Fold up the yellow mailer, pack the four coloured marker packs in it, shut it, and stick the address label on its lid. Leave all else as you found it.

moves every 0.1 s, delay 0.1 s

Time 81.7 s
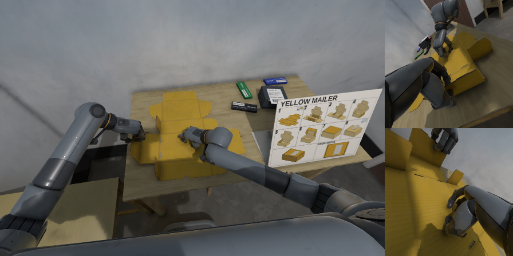C554 R497662353485598514425480563009t517528606i526564609m506544575r487540567e590606275 L441646348507600501402507480000t518474608i524459600m506456571r487459564e402604260 E494554

L501501503t502478489m500500497r500500497
L504491503i499513492m500500497r500500497
L508479502i499514490m500500497r500500497
L512473503i499514489m500500497
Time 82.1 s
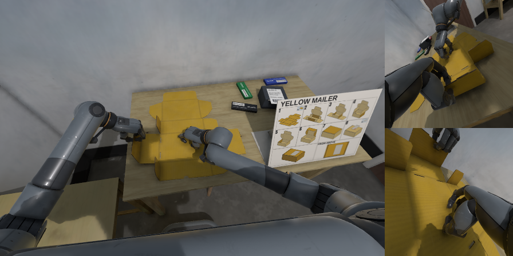C554 R497662353485598514425480563009t517528606i526564609m506544575r487540567e590606275 L442643348507600501402507480000t518472610i524458603m506456568r487459560e401603260 E494554

L515474504t503479486i499514488m500500497r500499497
Rt500498502 L519476504
L523479504
L527484505
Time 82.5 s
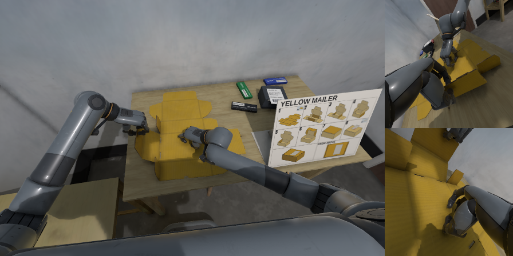C554 R497662353485598513425480563009t518528606i526564609m506544575r487540567e590606275 L451631349507600501402507480000t518472610i524457604m506456564r487458557e402602264 E494554

L529487505
L520492505
hold
L501500502
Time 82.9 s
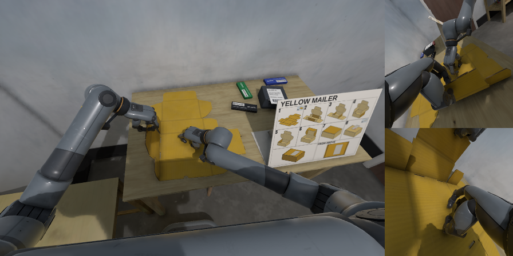C554 R497662353485598513425480563009t517528606i526564609m506544575r487540567e590606275 L459627349507600501402507480000t518472610i524457604m506456564r487458557e404602267 E494554

Lt503480486i499515486m500499499r500499499
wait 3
L500500501
hold
hold
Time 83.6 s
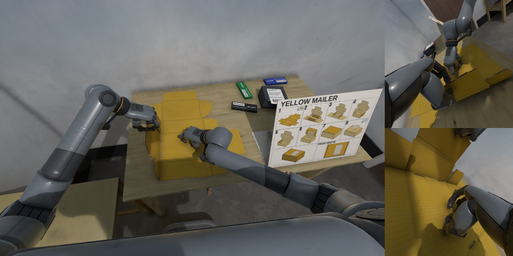C554 R497662353485598513425480563009t517528606i526564609m506544575r487540567e590606275 L459627349507600501402507480000t518472610i524457604m506455563r486457556e404603267 E494554

Lt501486494i499510492
Lt500498499i500502499
L500501501t500501500i500499500
Rt500498502 Lt500501499i500499500
Lt500502499i500498500
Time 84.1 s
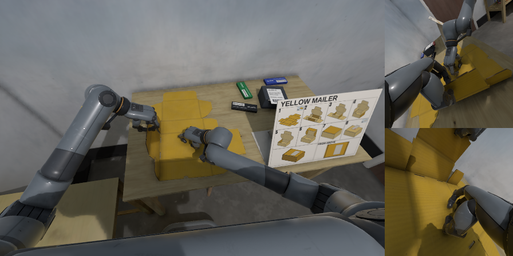C554 R497662353485598513425480563009t517528606i526564609m506544575r487540567e590606275 L459627349507600501402507480002t517474611i524456605m506455563r486457556e404603267 E494554

Lt500502499i500498500
Lt501505498i501488502m500501503r500501503
Rt501499502 L500501502t501508498i502480503m500501507r500502506
Lt500512498i502478503m500502507r500502507
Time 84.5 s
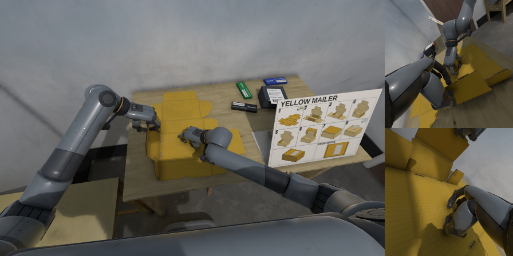C554 R497662353485598513425480563009t517528606i526564609m506544575r487540567e590606275 L459627349507600501402507480013t518479609i525444607m506456567r487458559e404603267 E494554

Lt500517503i502479502m500500507r500501506
Rt500498503 Lt500514504m500500505r500501505
Lt500510503
L495496502t500504502
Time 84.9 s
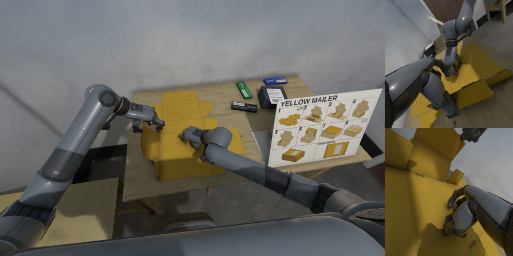C554 R497662353485598513425480563009t518529606i526564609m506544575r487540567e590606275 L459627349507600501402507480040t518497612i527424609m506456574r487460566e404603267 E494554

Rt500497503 L485483501t500500502i500499500
L480477500t500495502
L486486500t500493501
L496497502t500493498
